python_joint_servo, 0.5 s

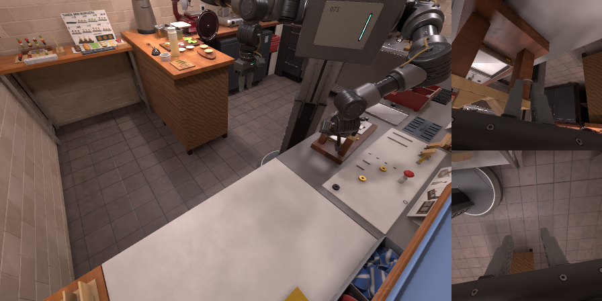R joints 112 53 -112 124 -79 9 96, 432 -350 1182, 0 0 -100, 89 -45 0, 42. L joints 83 -2 -122 70 -72 43 -21, 397 63 1003, -66 0 -75, 0 -100 0, 14. Torso joints 935. Base. Camera 1214 -165 1580, -66 -24 -71, -34 94 0
right.servo_j([1.960, 0.933, -1.953, 2.170, -1.386, 0.153, 1.670])
right.gripper.move(0.042)
left.servo_j([1.447, -0.030, -2.129, 1.214, -1.250, 0.749, -0.373])
left.gripper.move(0.014)
torso.move(0.935)
base.move(0.000, 0.000, 0.000)

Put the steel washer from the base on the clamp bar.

right.servo_j([1.962, 0.931, -1.952, 2.172, -1.387, 0.154, 1.673])
left.servo_j([1.640, 0.068, -1.943, 1.640, -1.205, 0.740, -0.006])
left.gripper.move(0.000)
